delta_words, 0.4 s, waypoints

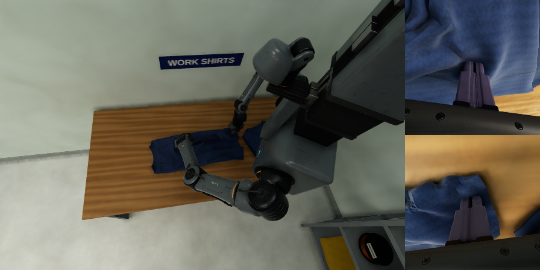R 331 1253 657, 0 100 0, 97 0 25, 3. L -79 1249 521, -35 92 17, -92 -31 -24, 2. Base. Camera 1271, 7 89 44, 100 -8 0

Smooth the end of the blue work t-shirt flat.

R down 1 tipaway 0 open 3 L left 11 down 1 near 4 tipaway 0 open 4 B500500500
